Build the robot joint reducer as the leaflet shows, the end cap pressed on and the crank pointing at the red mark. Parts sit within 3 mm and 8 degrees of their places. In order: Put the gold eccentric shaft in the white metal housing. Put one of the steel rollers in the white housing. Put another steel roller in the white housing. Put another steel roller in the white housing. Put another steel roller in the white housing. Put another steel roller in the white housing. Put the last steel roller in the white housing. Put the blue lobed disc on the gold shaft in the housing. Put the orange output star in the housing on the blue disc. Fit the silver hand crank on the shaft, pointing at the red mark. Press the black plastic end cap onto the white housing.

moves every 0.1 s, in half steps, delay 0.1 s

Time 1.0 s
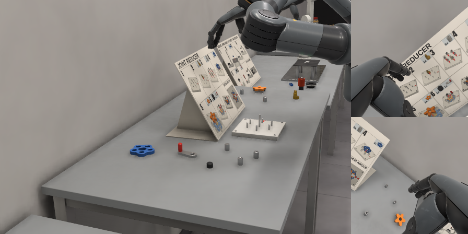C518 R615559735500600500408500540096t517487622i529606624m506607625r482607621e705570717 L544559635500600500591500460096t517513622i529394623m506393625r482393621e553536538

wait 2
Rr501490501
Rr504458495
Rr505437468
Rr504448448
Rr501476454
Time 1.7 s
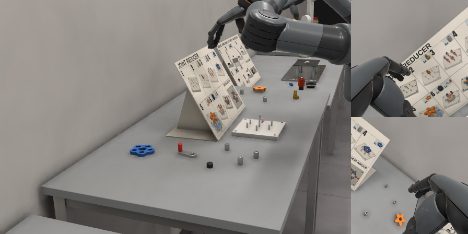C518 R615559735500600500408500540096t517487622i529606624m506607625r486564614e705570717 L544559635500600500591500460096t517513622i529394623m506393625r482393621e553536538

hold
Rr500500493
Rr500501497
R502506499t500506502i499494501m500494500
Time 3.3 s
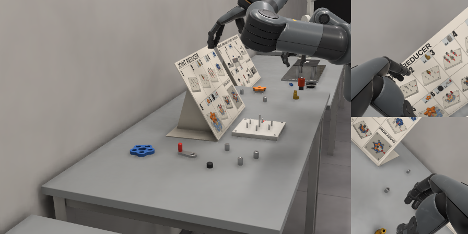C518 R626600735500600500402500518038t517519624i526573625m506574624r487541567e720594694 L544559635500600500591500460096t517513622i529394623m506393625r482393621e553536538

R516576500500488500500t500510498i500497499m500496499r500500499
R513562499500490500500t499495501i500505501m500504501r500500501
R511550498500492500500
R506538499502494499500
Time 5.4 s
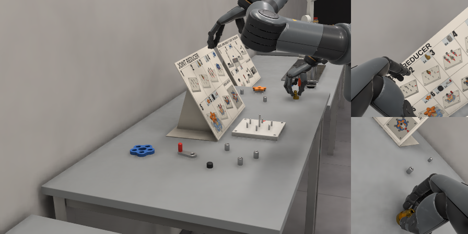C518 R628630735499600500400499506013t517532624i525561625m506561625r487540566e722600684 L544559635500600500591500460096t517513622i529394623m506393625r482393621e553536538

Rt500502499i500498499m500499499
Rt501509497i500496498m500497498r500500499
Rt502515495i500494497m500495497r500500497
R500498500t502516495i499493497m500493497
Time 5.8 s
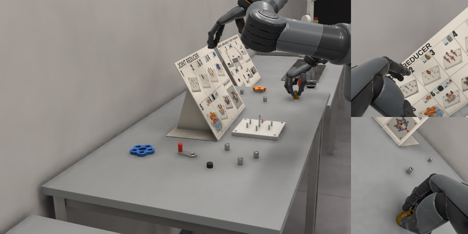C518 R628630735499600500400499506009t517533624i524558625m506559624r487540566e722600684 L544559635500600500592500460096t517513622i529394623m506393625r482393621e553536538

R498488497500498500500i499492497r500500497
R492476495500494500500r500500497
R477470485500490500500
R460468475500486500500r500500497
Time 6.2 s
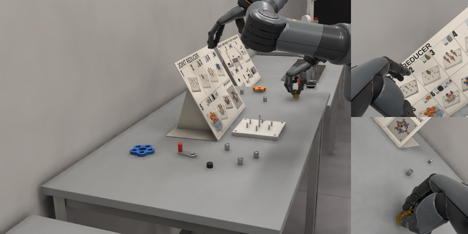C518 R627628734499600500400499504007t517534623i524558624m506559624r487541562e722599685 L544559635500600500591500460096t517513622i529394623m506393625r482393621e553536538

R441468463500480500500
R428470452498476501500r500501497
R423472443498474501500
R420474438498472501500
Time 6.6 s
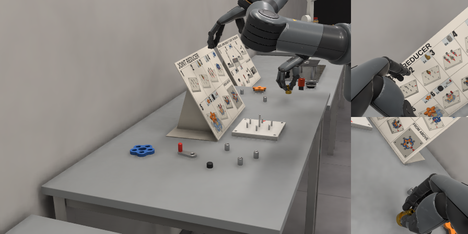C518 R616621727499600499401499490007t517534623i524558624m506559624r487541559e716598694 L544559635500600500592500460096t517513622i529394623m506393625r482393621e553536538

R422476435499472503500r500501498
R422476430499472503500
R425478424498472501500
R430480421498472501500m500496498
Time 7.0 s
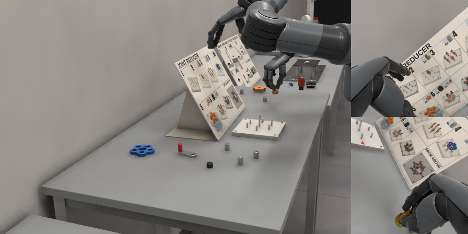C518 R599616712499600499405499469000t517540622i524554623m506556623r487542557e704597705 L544559635500600500592500460096t517513622i529394623m506393625r482393621e553536538

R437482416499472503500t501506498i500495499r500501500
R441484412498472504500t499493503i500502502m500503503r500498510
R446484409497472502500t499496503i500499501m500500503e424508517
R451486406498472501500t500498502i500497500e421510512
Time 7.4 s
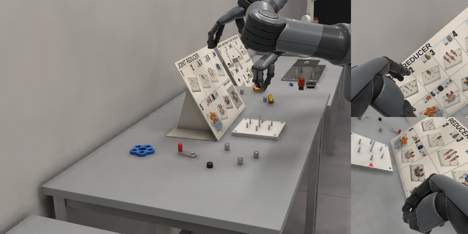C518 R585612694499600498414498450000t517542621i524554624m506553622r487542558e688595713 L544559635500600500592500460096t517513622i529394623m506393625r482393621e553536538

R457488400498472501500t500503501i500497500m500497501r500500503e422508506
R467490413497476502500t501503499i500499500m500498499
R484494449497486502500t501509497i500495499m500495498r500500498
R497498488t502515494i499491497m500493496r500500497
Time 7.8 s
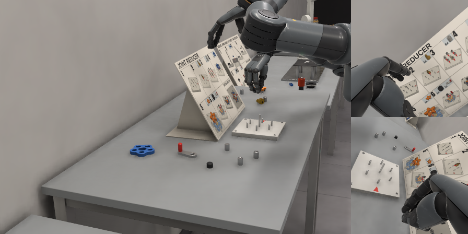C518 R576610674500600497426498433000t517540624i524553625m506552625r487540567e672597715 L544559635500600500592500460096t517513622i529394623m506393625r482393621e553536538

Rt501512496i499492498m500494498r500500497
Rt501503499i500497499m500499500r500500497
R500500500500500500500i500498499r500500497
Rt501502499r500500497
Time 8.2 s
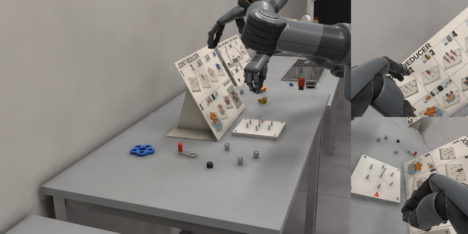C518 R575609672499600496427497432000t516542623i524552625m506550624r487540563e671597715 L544559636500600500591500460096t517513622i529394623m506393625r482393621e553536538

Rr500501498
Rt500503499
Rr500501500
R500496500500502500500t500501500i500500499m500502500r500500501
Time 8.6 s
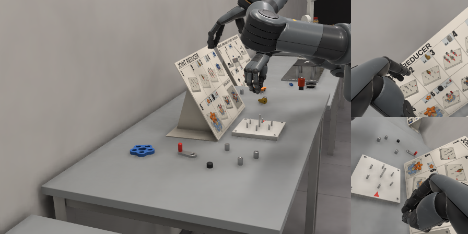C518 R575609672499600497427497432000t517541623i524552625m506550624r487541560e671597715 L544559635500600500591500460096t517513622i529394623m506393625r482393621e553536538

R499492503500506500500t500493501i501508501m500510501r500499503
R500488507500512500500t500484501i502517501m500518501r500499505
R500484516500518500500t500482500i501516500m500519500r500499505
R499486526500524500500i501512499m500513500
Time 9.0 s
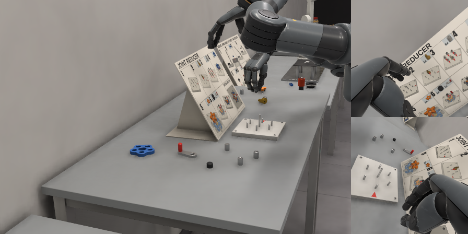C518 R575607673499600496423497437015t516531624i525563626m506563625r487540564e671597715 L544559635500600500591500460096t517513622i529394623m506393625r482393621e553536538

R499490538500528500500r500500502
R499494545502532499500
R501498548502536499500
R501502548502536499500
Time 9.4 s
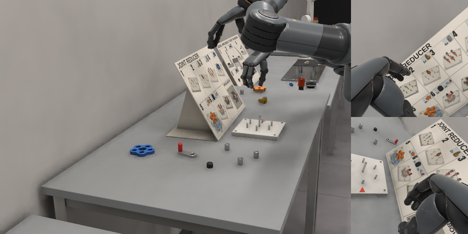C518 R575605682499600497410498456033t516522623i526571624m506572625r487540567e674596716 L544559635500600500591500460096t517513622i529394623m506393625r482393621e553536538

R503504549502536499500
R506506550503536501500
R510508548501538502500
R511510547500538500500
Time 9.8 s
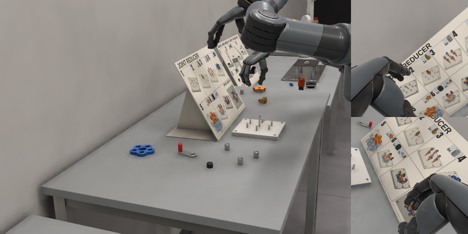C518 R576607693498600498402498482033t516522623i526571624m506572625r487540567e680595715 L544559635500600500591500460096t517513622i529394623m506393625r482393621e553536538

R513510546502536499500
R515512545502536499500
R518514543502536499500
R520514542502536499500
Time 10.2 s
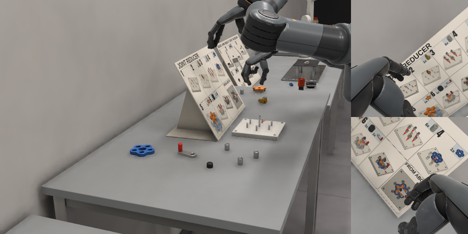C518 R579609703498600498401499510033t516522623i526571624m506572625r487540567e685596713 L544559635500600500591500460096t517513622i529394623m506393625r482393621e553536538

R523514542502536499500
R524516541502538499500
R525518539502538499500
R527520538502536499500
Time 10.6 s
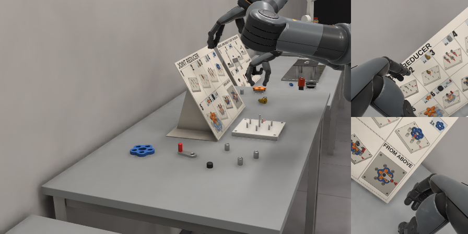C518 R583612712499600499407499537033t516522623i526571624m506572625r487540567e690598711 L544559635500600500591500460096t517513622i529394623m506393625r482393621e553536538

R529522534502536499500
R528522532502536499500
R527524530502536499500
R526524529502532499500
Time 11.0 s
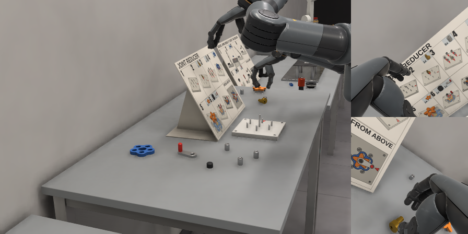C518 R589617720499600500421499561033t516522623i526571624m506572625r487540567e695600707 L544559635500600500591500460096t517513622i529394623m506393625r482393621e553536538

R523524524502528499500
R517522518502524499500
R513520511502520499500
R508516505500516500500
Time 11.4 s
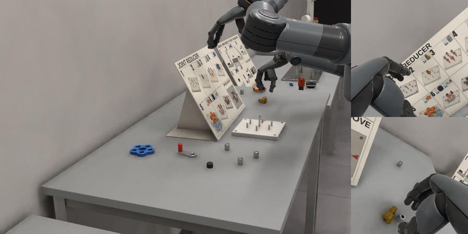C518 R594622725499600501435499576033t516522623i526571624m506572625r487540567e697602704 L544559635500600500591500460096t517513622i529394623m506393625r482393621e553536538

R504514502500510500500
R501508502502506499500
hold
hold
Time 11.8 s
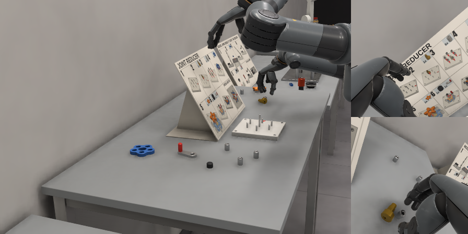C518 R595625725500600501441499581033t516522623i526571624m506572625r487540567e697603703 L544559635500600500591500460096t517513622i529394623m506393625r482393621e553536538

R496508505498500501500
R493518511t500503500i500498500m500497500
R493524511t500505500i500496500m500495500
R497528506m500495500
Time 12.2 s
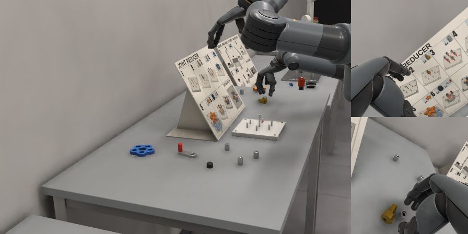C518 R594627727499600500441499581031t516523623i526570624m506570625r487540567e696604703 L544559635500600500591500460096t517513622i529394623m506393625r482393621e553536538

R499524503t500504500i500496500m500495500
R500520500t500504500i500496500m500495500
Ri500496500m500495500
Rt500503500i500496500m500495500
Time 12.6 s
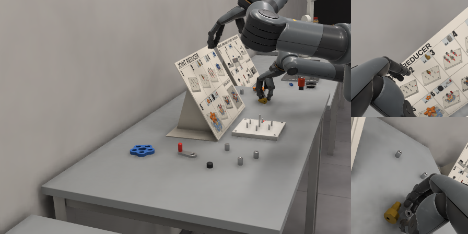C518 R593632727499600500441499581020t516528623i525565624m506564625r487540567e697605702 L544559635500600500591500460096t517513622i529394623m506393625r482393621e553536538

R500500500t500503500i500496500m500495500
Rt500504500i500496500m500495500
Rt500504500i500496500m500494500
Rt500504500i500495500m500494500
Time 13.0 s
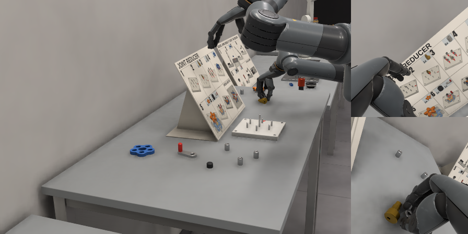C518 R593632727499600500441499581011t517532623i525560625m506558625r487540567e697605702 L544559635500600500591500460096t517513622i529394623m506393625r482393621e553536538

Rt500499500i500495500m500500499
Rt501504499i500499499m500498498
R500498500497498499500t501510497i500498498m500496497r500500498
R503492501498496501500t501512497r500500497
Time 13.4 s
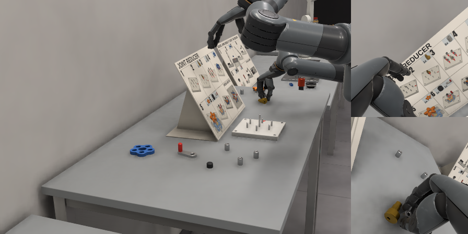C518 R593632727499600500441500580010t517531624i525558625m506556624r487540567e697605702 L544559635500600500591500460096t517513622i529394623m506393625r482393621e553536538

R506484503500494500500t501510497i500497499
R516482507500488500500t501508498i500495499r500500497
R527486510500482500500r500500497
R533492513500478500500t500507498r500500497
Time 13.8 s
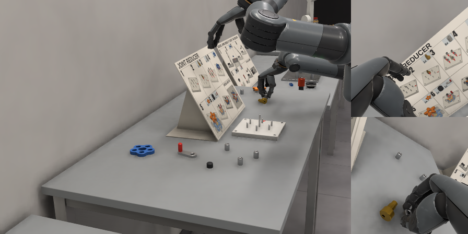C518 R595629728499600499435500576007t517534623i525560625m506556624r487540563e699603702 L544559635500600500592500460096t517513622i529394623m506393625r482393621e553536538

R537494515500476500500
R537496515500478500500t501510497i500494498m500495498r500500497
R537496515500478500500t501511497i499493498
R537498515500478500500m500494498r500501497
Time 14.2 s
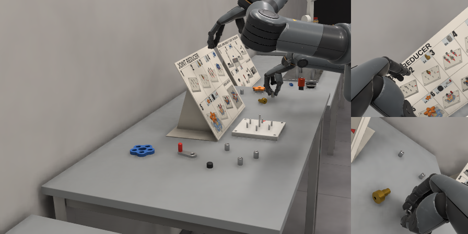C518 R603628731499600499423500564007t517534623i525559625m506556624r487540560e709599700 L544559635500600500591500460096t517513622i529394623m506393625r482393621e553536538

R536502514500478500500t501512496
R534504515500478500500
R534504515499478498500i499493497r500501499
R530508512499478498500
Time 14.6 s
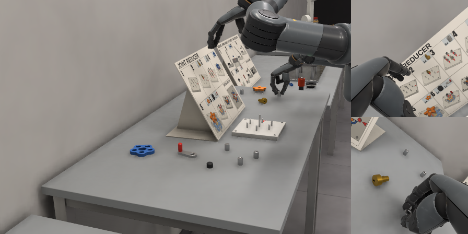C518 R611629735499600500413499550006t517534623i525559625m506555625r487541557e717594697 L544559635500600500591500460096t517513622i529394623m506393625r482393621e553536538

R525512511500482500500
R515516505500490500500
R505514501500496500500
R500510500
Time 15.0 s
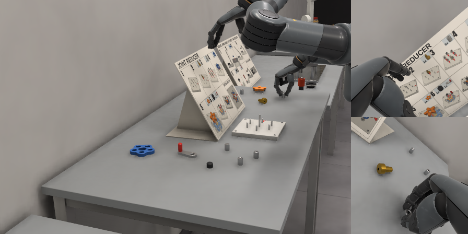C518 R615631736499600499408500540006t517534623i525559624m506555624r487542557e721591695 L544559635500600500591500460096t517513622i529394623m506393625r482393621e553536538

R500504500t501509497i500494498m500496498r500501500
Rt500503499i500498499m500499499r500501500
R500500500t500499500i500501500m500501500r500499500
Rt500499500i500502500m500501500r500499500
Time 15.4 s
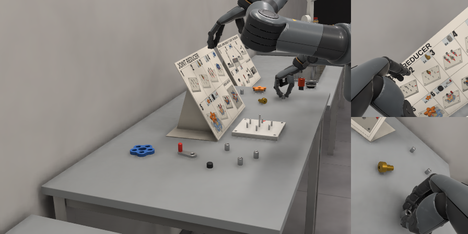C518 R615632736499600500408500540008t516533623i525560624m506556624r486543557e721591694 L544559635500600500592500460096t517513622i529394623m506393625r482393621e553536538

R500500500t500498500i500502500m500502500
Rt500498500i500502500m500503500
Rt500495500i501505500m500508500r500500502
Rt500489500i501511500m500514500r500499505
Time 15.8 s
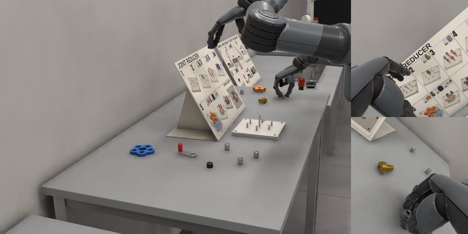C518 R615632737499600500408500540013t516531623i525562624m506558625r487542557e721591694 L544559635500600500591500460096t517513622i529394623m506393625r482393621e553536538

Rt500488500i501512500m500515500r500499505
Rt500492500i501508500r500499506
Rr500499505
hold
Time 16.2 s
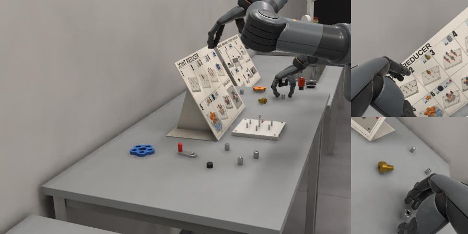C518 R615632736499600499408500540038t516520623i526574624m506574625r487540563e721591694 L544559635500600500591500460096t517513622i529394623m506393625r482393621e553536538

Rr500500502
hold
R500498500
R500488500
R499476498500498500500
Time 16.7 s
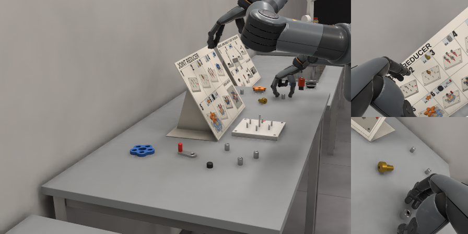C518 R615632736499600499408500540039t516519623i526575624m506575625r487540566e721591694 L544559635500600500591500460096t517513622i529394623m506393625r482393621e553536538

R496472498500494500500e501482513
R494470497500488500500
R488474495500484500500
R483478494500482500500
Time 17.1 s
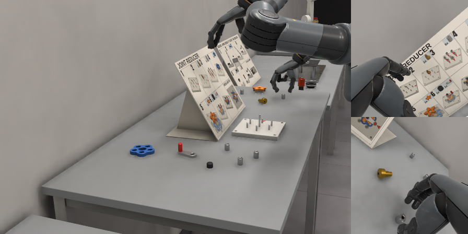C518 R614626736499600500406500534039t516519623i526575624m506575625r487540566e721588697 L544559635500600500591500460096t517513622i529394623m506393625r482393621e553536538

R483484494500482500500
R485488495500484500500
R491492496498488501500
R495494499500492500500
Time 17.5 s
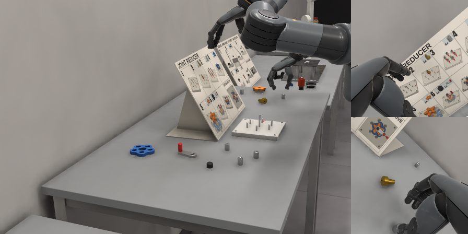C518 R611623735499600500402499522039t516519623i526575624m506575625r487540566e719586701 L544559635500600500592500460096t517513622i529394623m506393625r482393621e553536538

hold
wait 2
Rt500499501i500502501
Rt500492501i501509502m500492497
Rt501481501i502519502m500478480
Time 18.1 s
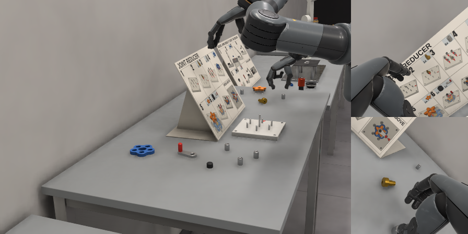C518 R611622735499600500402500520041t516518624i526576625m506574624r487540566e719585702 L544559635500600500592500460096t517513622i529394623m506393625r482393621e553536538

Rt501474499i502522500m500471462
Rt500476497i502521497m500479457
Rt500485497m500492473
Rm500499489
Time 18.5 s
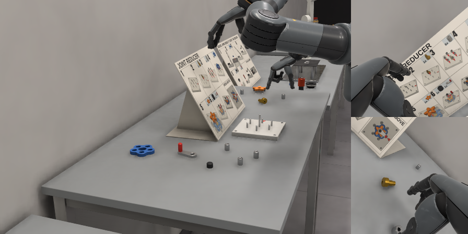C518 R611622735499600500402500520066t517491623i529602625m506544582r487540566e719585702 L544559635500600500591500460096t517513622i529394623m506393625r482393621e553536538

Rm500500496
hold
hold
R496496498495498499500t500506502i499495501
R494492497492496498500t500511502i499489501
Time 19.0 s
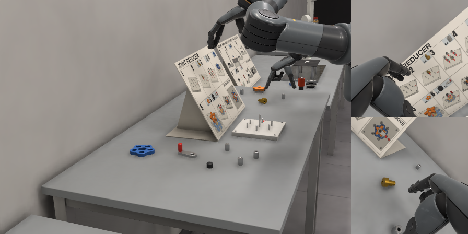C518 R610622734500600499402500520071t517487622i529605624m506544575r487540566e719585702 L544559635500600500591500460096t517513622i529394623m506393625r482393621e553536538

R486492496489492497500t500511502i499489501
R481494495484490496500t500511500i499488500
R472498491478488494500t500510500i499488500
R466500490475486494500t500510500i499489500
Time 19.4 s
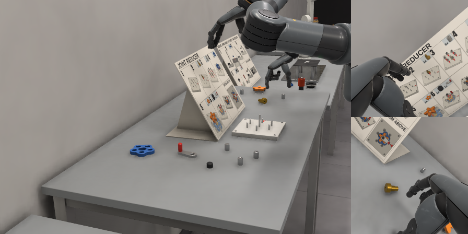C518 R607621733503599489401504513050t517501624i527590625m506544575r487540566e715584706 L544559635500600500591500460096t517513622i529394623m506393625r482393621e553536538

R462502487473484493500t500512500i499489500
R461504488473482493500t500511500i500495500
R461506488473482493500t500509500i500495500
R461508486470482492500t500498500
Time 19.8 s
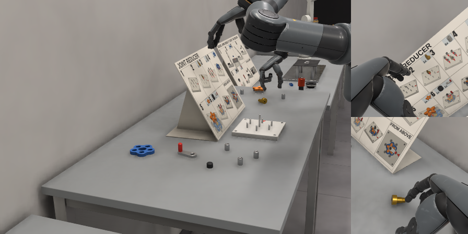C518 R599622730511595470401512499031t517514624i526579625m506544575r487540566e703583714 L544559635500600500592500460096t517513622i529394623m506393625r482393621e553536538

R461510486470482492500t500501499i499492499m500500498r500500499
R462512487473484493500i500498500m500499500r500500501
R468512489476486495500t500504500m500500501
R473512490479488496500t500504500i500498500m500500501r500500501
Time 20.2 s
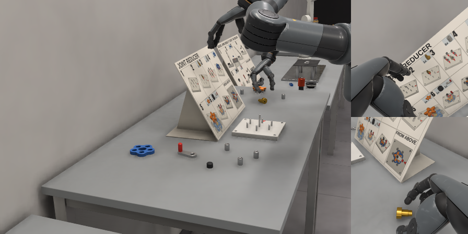C518 R591624726522585453403516483026t517516623i526574625m506543574r487540566e687585719 L544559635500600500592500460096t517513622i529394623m506393625r482393621e553536538

R479512492484490496500t500502500i500501500
R485510495486492496500
R491508496490494499500
R495508499495496499500
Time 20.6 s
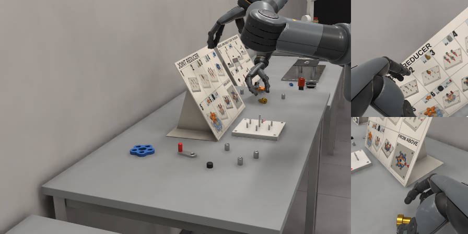C518 R588626725528578445405516474024t517518623i526575625m506544575r487540567e677588720 L544559635500600500592500460096t517513622i529394623m506393625r482393621e553536538

hold
hold
hold
R506508503503500501500
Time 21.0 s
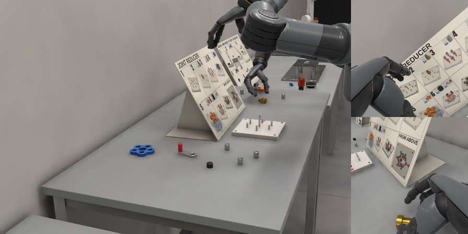C518 R587627725529577444405516472025t517518623i526575625m506544575r487540567e675588720 L544559635500600500591500460096t517513622i529394623m506393625r482393621e553536538

R511518507
R509524507503500501500
R505528504503500501500t500502500i500497500
R503526501t500504500i500495500
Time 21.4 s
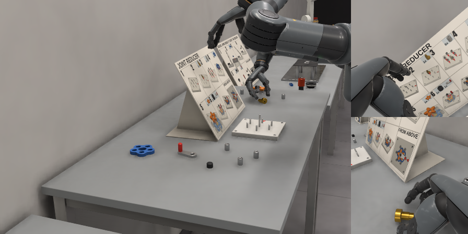C518 R589631726529579445405516472025t517518623i526575625m506544575r487540567e676589719 L544559635500600500591500460096t517513622i529394623m506393625r482393621e553536538

R500520500
R500512500t500504500i500495500
Rt500503500i500495500
Rt500503500i500495500
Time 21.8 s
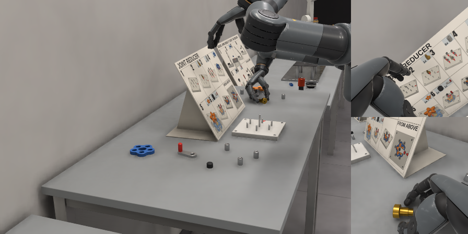C518 R589634726529579445405516473017t517522623i526569625m506544575r487540567e675590718 L544559635500600500591500460096t517513622i529394623m506393625r482393621e553536538

Rt500503500i500495500
Rt500504500i500495500
Ri500495500
Rt500504500i500494500
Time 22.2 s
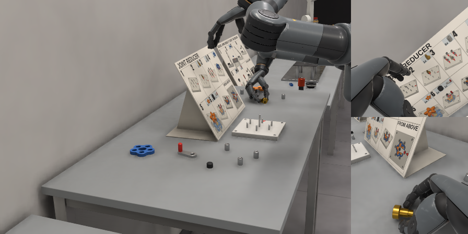C518 R589634726529579446405516473011t517526623i525563625m506544575r487540567e676591718 L544559635500600500591500460096t517513622i529394623m506393625r482393621e553536538

Rt500504500i500494500
Ri499494500
Rt499504500i499494499
R500498500t500502499i500496498
